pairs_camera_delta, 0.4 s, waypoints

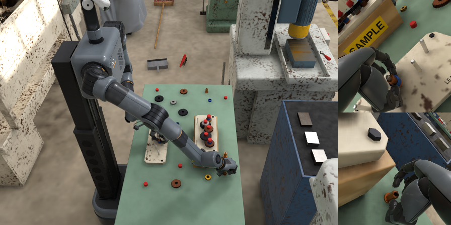R 291 307 1583, 5 71 70, 91 -33 27, 14, tips 17 25 108, 26 68 109, 6 44 75, -13 40 66. L -51 164 1750, 4 74 67, -95 -17 25, 8, tips 17 -29 107, 25 -62 109, 6 -45 64, -14 -43 56. Base. Camera 1358, -5 -71 -70

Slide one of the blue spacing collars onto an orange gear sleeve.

R: position x=+0 y=+2 z=+1 rotation rx=-0.1 ry=+0.1 rz=+0.0 grip=+1 thumb thumb_x=+0 thumb_y=+0 thumb_z=+0 index index_x=+0 index_y=-1 index_z=+0 middle middle_x=+0 middle_y=+0 middle_z=+0 ring ring_x=+0 ring_y=+0 ring_z=-1 | L: position x=+0 y=+0 z=+0 rotation rx=+0.1 ry=+0.0 rz=+0.0 grip=-8 thumb thumb_x=+2 thumb_y=-5 thumb_z=-2 index index_x=+0 index_y=+6 index_z=-3 middle middle_x=+0 middle_y=+0 middle_z=+0 ring ring_x=+0 ring_y=+0 ring_z=+0 | base forward=+0 left=+0 turn_left=+0.0
